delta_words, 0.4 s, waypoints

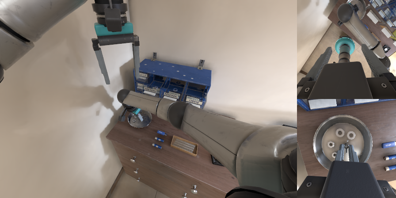R -52 546 428, 24 95 19, 78 -8 -62, 12. L -79 177 299, 0 100 0, 93 0 36, 80. Camera 587, 0 67 74, 100 0 0

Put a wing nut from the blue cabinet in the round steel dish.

R right 1 down 11 away 2 tipaway 0 close 12
